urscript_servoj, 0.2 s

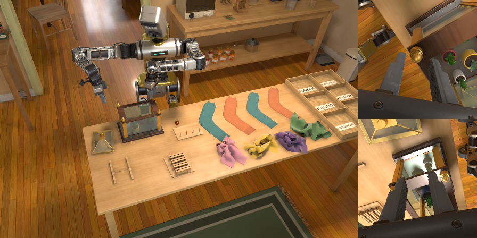R joints 125 74 -110 96 -70 96 -67, 415 -380 286, 4 18 -98, -100 0 -4, 30. L joints 102 1 -92 96 102 -87 149, 337 -81 218, -1 0 -100, 81 -58 -1, 33. Torso joints 482. Base. Camera 1832 -247 1449, -70 16 -69, 20 98 3
servoj([2.1751, 1.2847, -1.9249, 1.6711, -1.2293, 1.6754, -1.1714]) # right
rq_move(187) # right
servoj([1.7821, 0.0164, -1.6048, 1.6752, 1.7860, -1.5196, 2.5967]) # left
rq_move(179) # left
set_torso([0.482])
set_base([0.000, 0.000, 0.0000])

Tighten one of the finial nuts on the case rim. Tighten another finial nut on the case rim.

servoj([2.1481, 1.2538, -1.9190, 1.7213, -1.2247, 1.7062, -1.5233]) # right
servoj([1.7818, 0.0167, -1.6059, 1.6751, 1.7859, -1.5186, 2.5982]) # left
